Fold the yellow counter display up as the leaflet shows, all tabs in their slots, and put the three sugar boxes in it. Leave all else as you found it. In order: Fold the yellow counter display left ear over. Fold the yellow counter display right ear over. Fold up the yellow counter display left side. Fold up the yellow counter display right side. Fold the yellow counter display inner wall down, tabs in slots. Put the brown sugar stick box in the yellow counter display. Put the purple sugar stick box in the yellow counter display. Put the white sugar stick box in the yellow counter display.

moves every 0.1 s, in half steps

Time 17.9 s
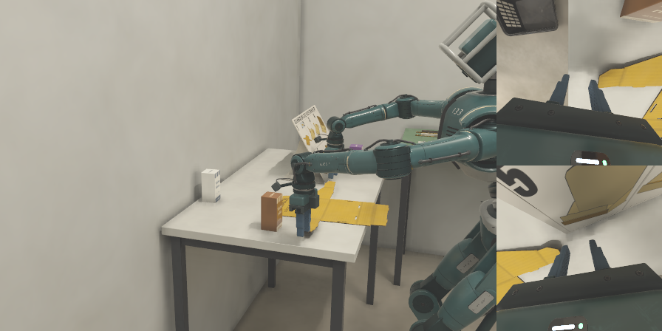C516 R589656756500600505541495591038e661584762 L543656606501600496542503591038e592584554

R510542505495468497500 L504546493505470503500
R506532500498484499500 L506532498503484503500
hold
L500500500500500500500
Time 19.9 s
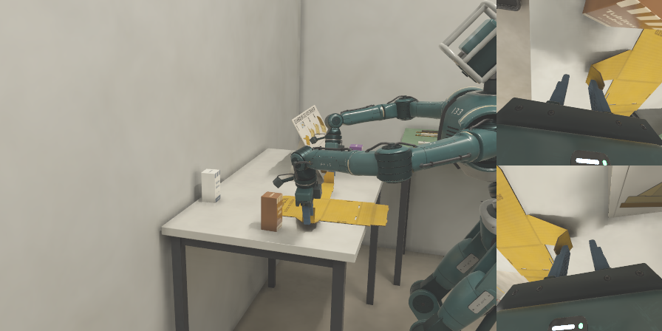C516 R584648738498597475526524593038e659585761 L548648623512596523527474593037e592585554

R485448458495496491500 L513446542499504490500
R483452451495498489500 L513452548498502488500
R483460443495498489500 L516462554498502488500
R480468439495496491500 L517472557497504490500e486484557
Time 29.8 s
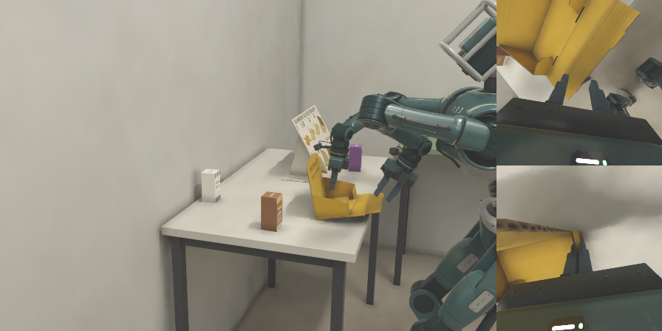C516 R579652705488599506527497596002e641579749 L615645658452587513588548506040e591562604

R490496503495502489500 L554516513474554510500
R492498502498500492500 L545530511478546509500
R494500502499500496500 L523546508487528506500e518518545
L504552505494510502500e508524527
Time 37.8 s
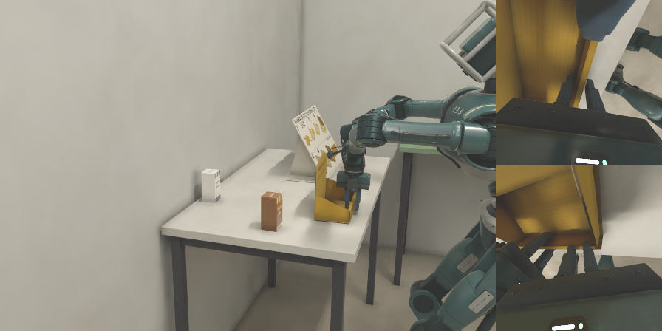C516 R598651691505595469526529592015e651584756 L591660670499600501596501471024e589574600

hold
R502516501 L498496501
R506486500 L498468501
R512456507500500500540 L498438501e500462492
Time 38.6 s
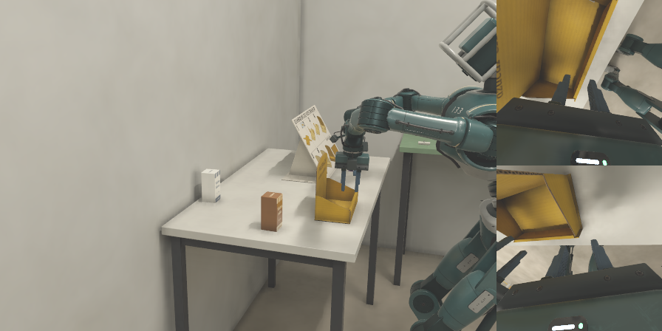C516 R603639707504596473526525593048e661578763 L586640664496600505599505486038e588563592

R523484610510500499534 L434478420514446506540e498480396
R521486611510498499500 L430476419516444506535e505484398
R523486612511498501500 L427474424517444507500e511486405
R525482611511500501500 L423474431517444507500
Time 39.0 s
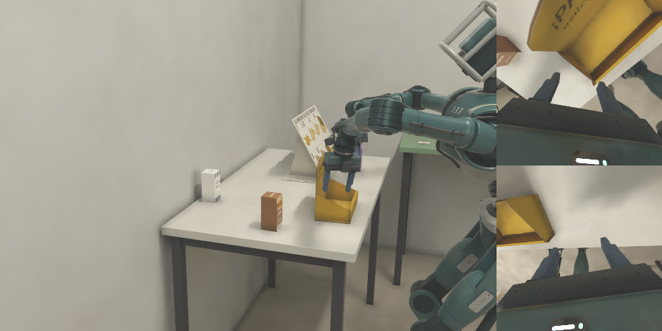C516 R607635731503598480525518595078e674576767 L571635646487598514596509528074e590559570

R525482611511500501500 L414474444517442507500
R522482613511500501500 L406476457517442507500
R522480615511500501500 L400474472515444508500
R523480616510500499500 L397474483515444508500e501498498
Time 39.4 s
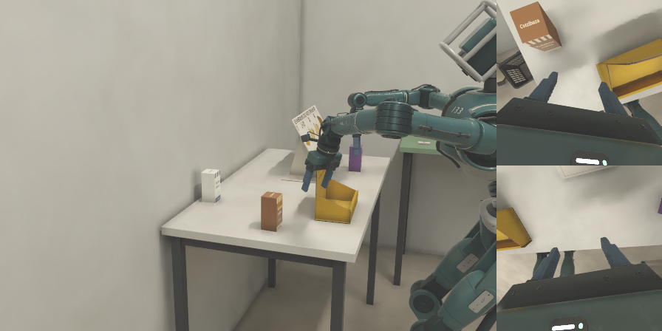C516 R612631756502599487525512596078e684575769 L551629637475595517575508566078e592559560

R524480614510500499500 L394476488517444507500e498494513
R523480612511500501500 L396478488517446507500
R523478610511498501500 L405478489515450508500
R523480612511498501500 L422480490512458507500
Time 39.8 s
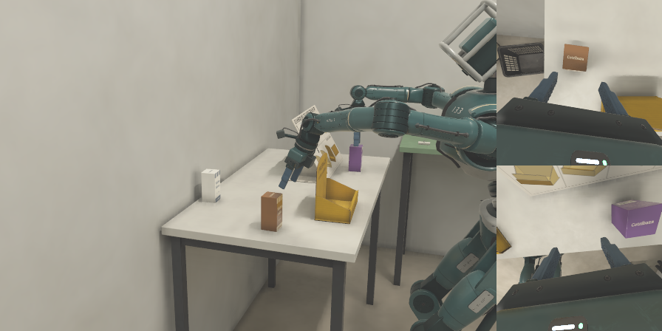C516 R617626780502600494524505597078e688575770 L530624634463591516543502590078e591559563

R522482613511500501500e499488498 L455488495507476504500
R520484609511500501500
R519480599511500501500 L498500501
R517484583509500502500
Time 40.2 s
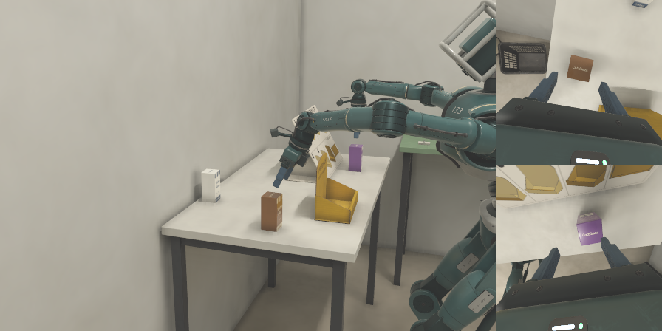C516 R621622803501600501524499597078e687573770 L526623634461591515537500593078e590560565

R509490550
R501496518
hold
hold
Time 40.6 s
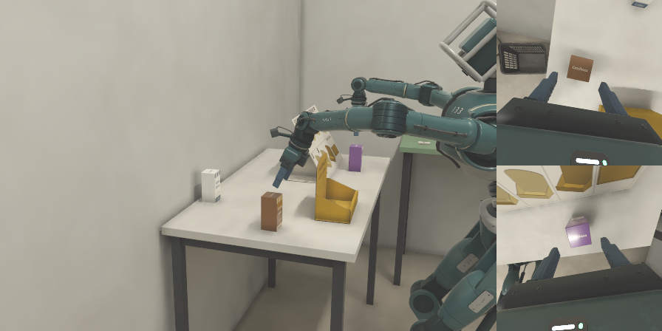C516 R621621807500600502524498597078e686573770 L526623634461591515537500593078e590560565

hold
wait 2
L502498499
hold
hold
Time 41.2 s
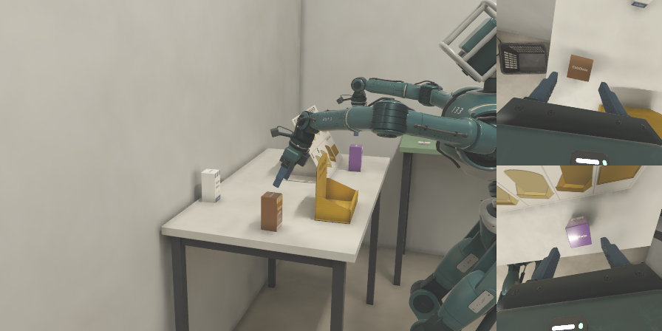C516 R621621807500600503524498597078e686573770 L526623634461591515537500593078e590560565

hold
L487530506
L474558512500502500500
L471568513
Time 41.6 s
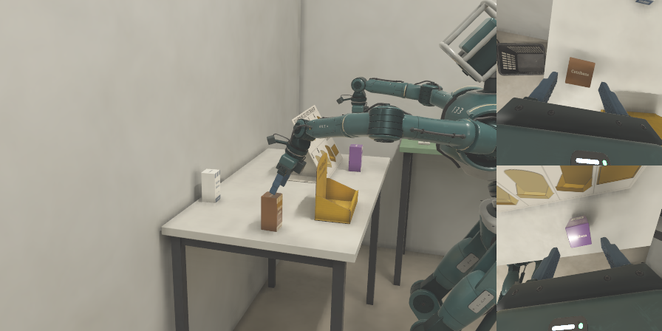C516 R621621807500600503524497597078e686573770 L523631635461591516538500593078e589563567

L472560513e491530532
L479552513
L484542509
L491524505
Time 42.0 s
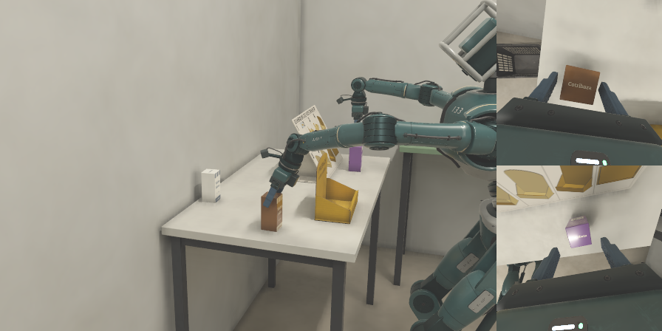C516 R621621807500600503524497597078e686573770 L518641637461591516538500593078e587570573

hold
hold
L500498500500500500468
L500500500
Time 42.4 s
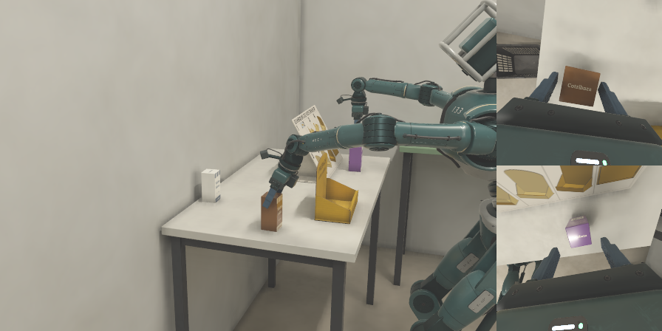C516 R621621807500600502524498597078e686573770 L518641637461591516538500592072e587571574

hold
hold
hold
hold
L500494500
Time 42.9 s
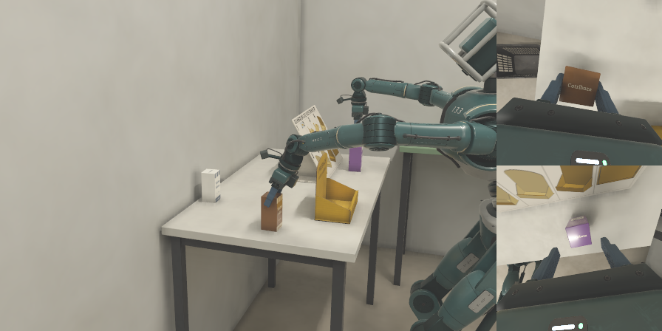C516 R621621807500600503524498597078e686573770 L518641637461591516538500592055e587571574

L500466500
L499434498
L500418500
L500424500e507460496
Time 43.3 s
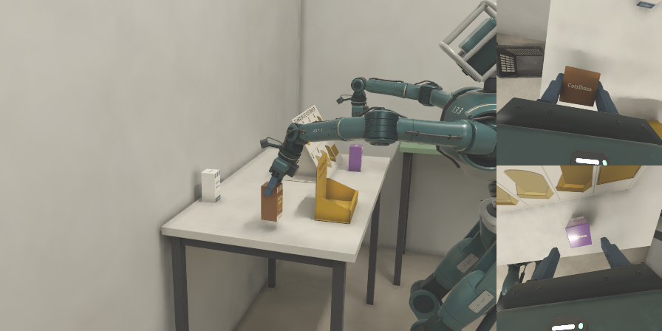C516 R621621807500600503524498597078e686573770 L518630637461591516538500592055e588566572

L500454500e504474499
L500484500
hold
hold
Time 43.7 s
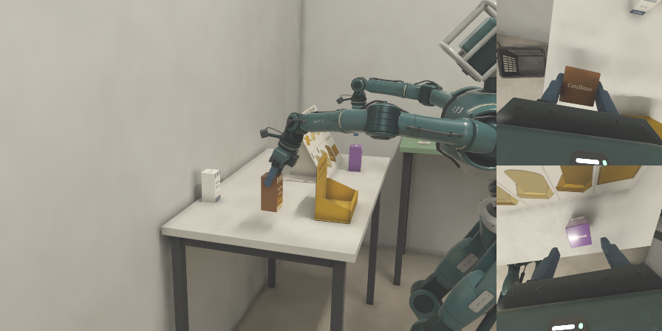C516 R621621807500600503524498597078e686572770 L518625637461591516538500592055e588563572

L532484495
L564470489500498500500
L583460483
L590462485500496500500e523458451
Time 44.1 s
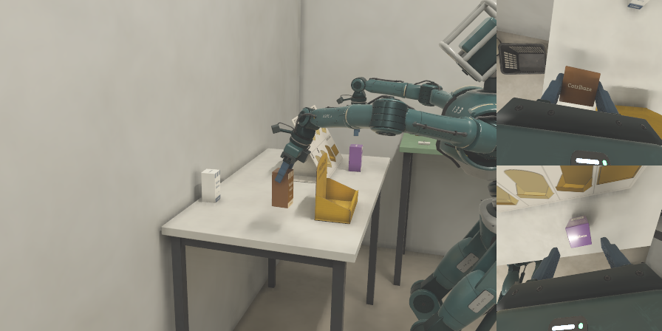C516 R621621807500600502524498597078e686572770 L529620635461591516537500593055e591558564

L595466490e525458457
R500500500 L599470497500496500500e522464468
L602474507499496498500e518468482
L601480517499494498500e512470498
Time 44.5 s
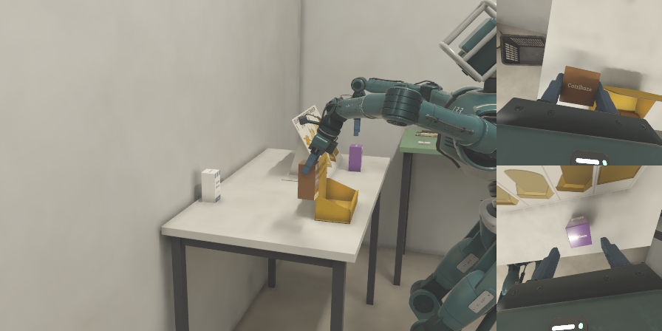C516 R621621807500600502524498597078e686573770 L550613635460591514534500594055e596550557

L598486527e507472517
L596492536500496500500
L592502548500496500500
L582514557500496500500
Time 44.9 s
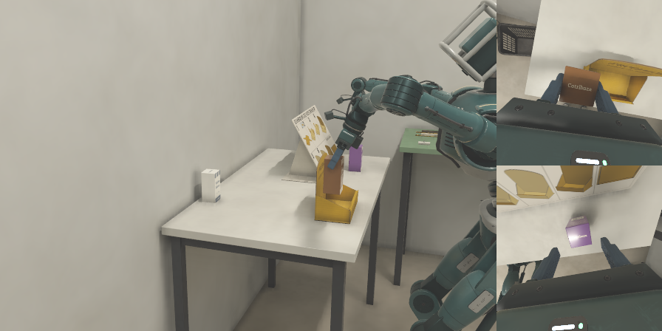C516 R621621807500600503524497597078e686573770 L570612643460591513531501595055e596544563

L551532570500496500500
L521552577e482514593
L503566564e484526578
L495572539e485538553
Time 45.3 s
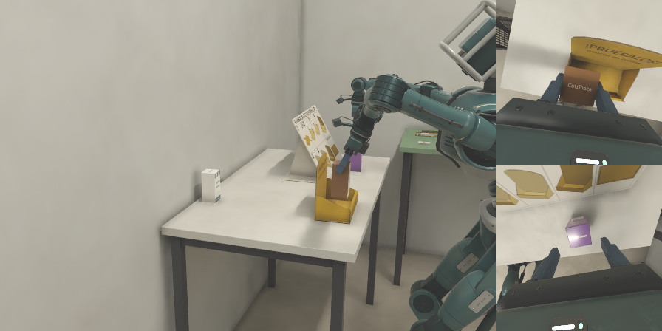C516 R621621807500600503524498597078e686572770 L576622658459591511529501596055e592547581

L493566512e487536525
L494558495e490528509
L498546492
L498538494
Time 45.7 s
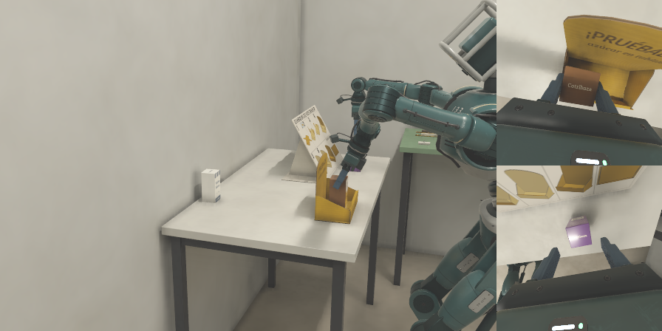C516 R621621807500600503524497597078e686572770 L575635659459591512529500596055e590553584

L499532496
L499530498500500500514
L502520499500500500506
hold
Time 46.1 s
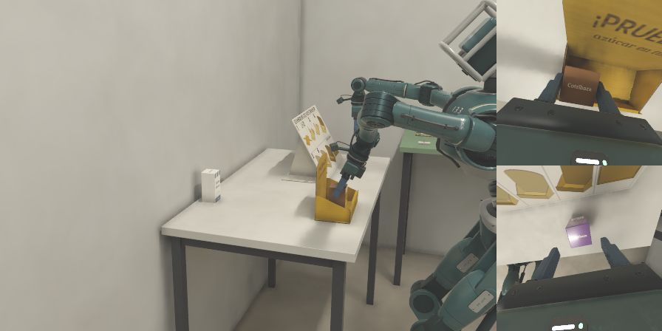C516 R621621807500600503524498597078e686572770 L575641659459590512529501596063e589557585

hold
L499500498
hold
hold
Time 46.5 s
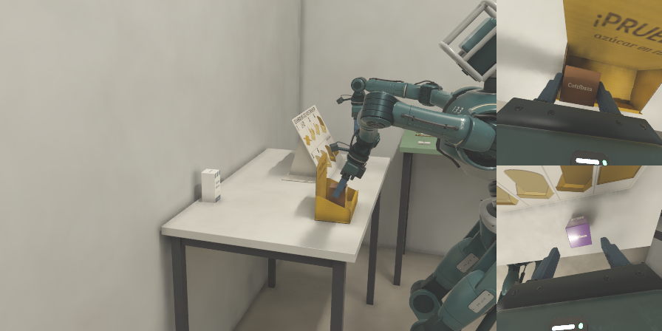C516 R621621807500600503524498597078e686572770 L575641658459591512529501596061e589557585

hold
L511474497
L522446491e511464486
L523424487e516450476
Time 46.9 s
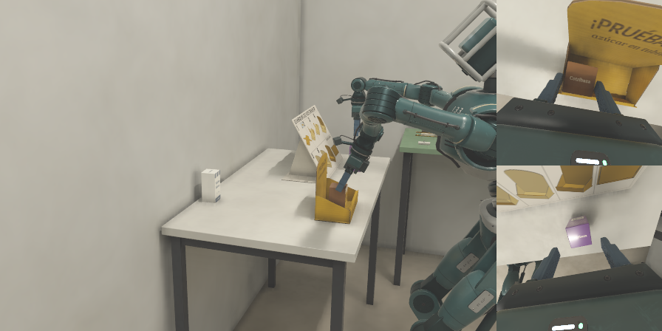C516 R621621807500600502524498597078e686573770 L578633657459591512529501596061e590554583

L516420478e517452466
L493440450e514468437
L468468422e514488408
L453484408e517502397
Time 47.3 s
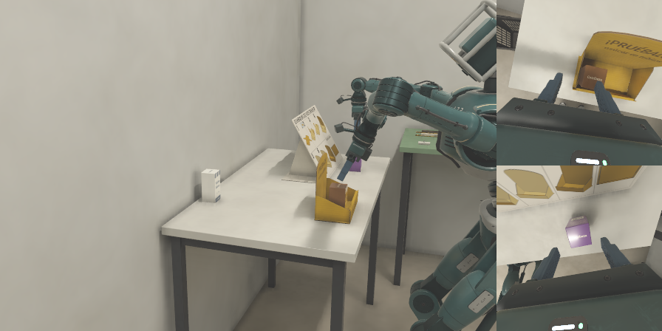C516 R621621807500600502524498597078e686573770 L575622645459591512529500596061e593547570

L451488408e522506399
L455488413e525510409
L460492424e525512424
L476496455
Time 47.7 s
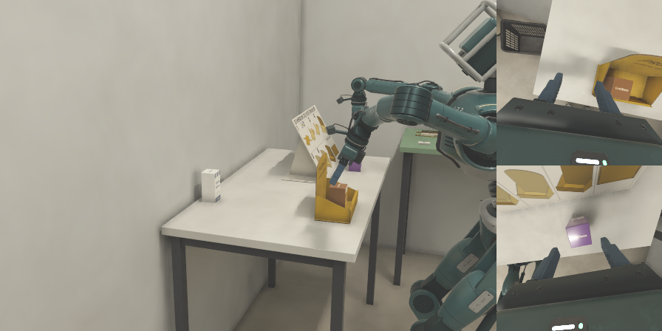C516 R621621807500600502524498597078e686573770 L567620627459591512529500596061e599549550

L491500484
hold
hold
R502530499
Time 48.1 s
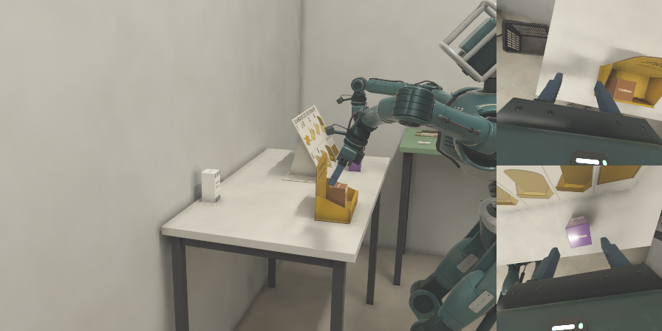C516 R621622807500600503524497597078e686573770 L566620627459591512529501596061e600549548

R504560499500498500500
R506574500
R506570498500498500500
R504560499
